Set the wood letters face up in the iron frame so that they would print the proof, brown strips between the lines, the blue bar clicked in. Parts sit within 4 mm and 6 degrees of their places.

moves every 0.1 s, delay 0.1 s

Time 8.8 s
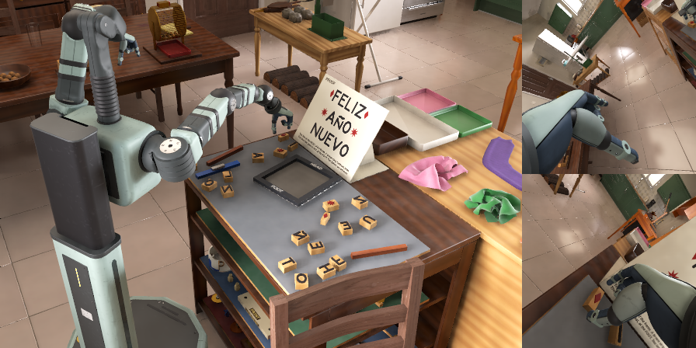C533 R517761721500600500583500556036t513506605i513573606m505537563r492534555e464694643 L377693730500600500447500415060t513511603i513412604m505463562r492466555e363633642

R501515496
R501517496
R501513497
R500506498
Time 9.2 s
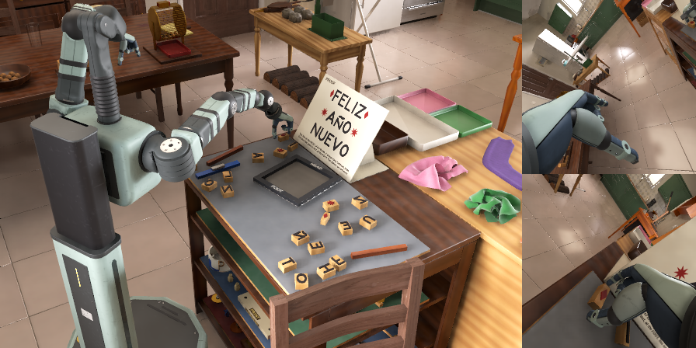C533 R517766720500600500583500556036t513506605i513573606m505537563r492534555e465697643 L377693730500600500447500415060t513511603i513412604m505463562r492466555e363633642

R500502498
hold
Rt500501500
Rt500504500i500497500
Rt500508500i500493500
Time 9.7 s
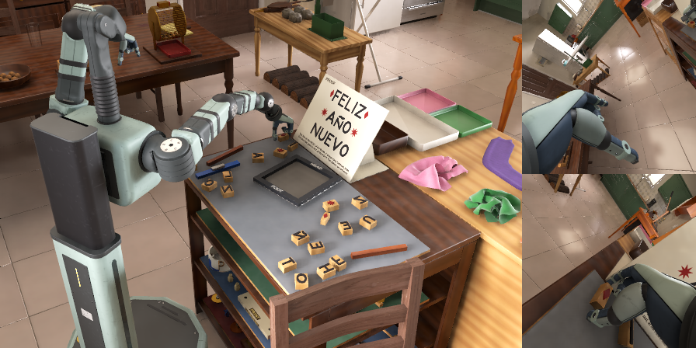C533 R517768720500600500583500556036t513506605i513573606m505537563r492534555e465699644 L377693730500600500447500415060t513511603i513412604m505463562r492466555e363633642

Rt500510500i500490500
Rt500501500i500496500
Rt500505499i500496499m500500499r500500499
Rt500509498i501492498m500500497r500500497
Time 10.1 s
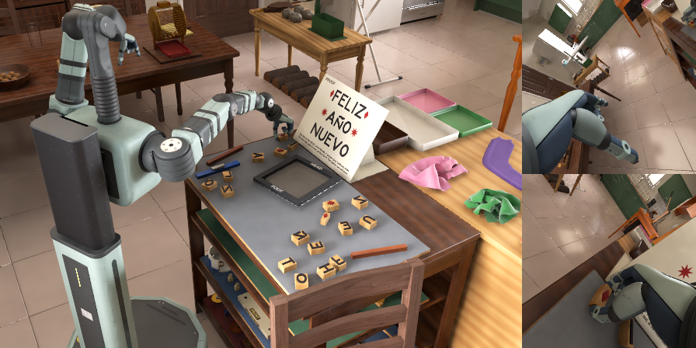C533 R517768720500600500583500556025t513514605i513566606m505537563r492534555e465699644 L377693730500600500447500415060t513511603i513412604m505463562r492466555e363633642

Rt500513498i501489498
Rm500500497
Rt501513498i501487498m500500497r500500498
Rr500500498
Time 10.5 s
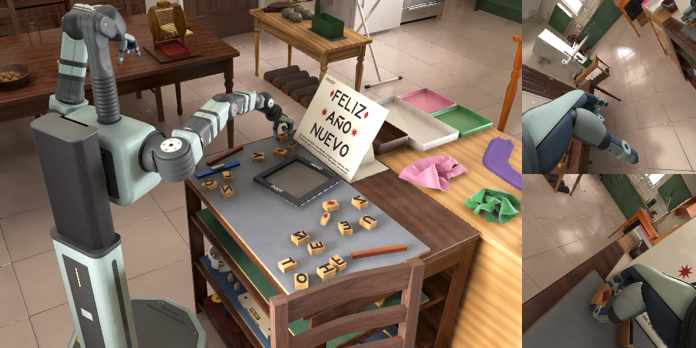C533 R517768720500600500583500556023t513515604i513565605m505537560r492534553e465699644 L377693730500600500447500415060t513511603i513412604m505463562r492466555e363633642

Rm500500497r500500498
Rr500500498
R499497498
R499488498m500500498r500500498
R499477496
